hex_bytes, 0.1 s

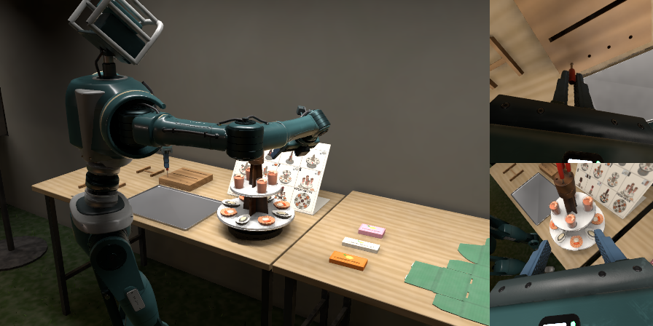R 133 434 1376, -33 65 69, 90 0 43, 75. L -370 698 2024, 0 100 -1, 32 -1 -95, 11. Base. Camera 1543, 0 32 95, 100 0 0

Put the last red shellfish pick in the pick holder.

8008008008008008005177FF801769800800800EB5800800800
